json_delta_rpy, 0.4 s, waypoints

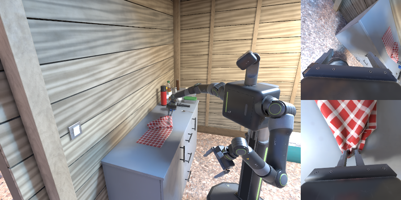R 244 -785 21, 26 0 -97, 68 -71 18, 24. L 496 176 160, 33 -49 -81, -9 -86 49, 110. Camera 1047 769 830, -33 -88 -34, -93 37 -6

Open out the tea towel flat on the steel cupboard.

{"right": {"position": {"x": 0.1, "y": -0.1, "z": 0.0}, "rotation": {"roll": -0.3, "pitch": 0.4, "yaw": -0.2}, "grip": 0.73}, "left": {"position": {"x": 0.0, "y": 0.4, "z": 0.0}, "rotation": {"roll": -0.1, "pitch": -0.1, "yaw": 0.0}}}
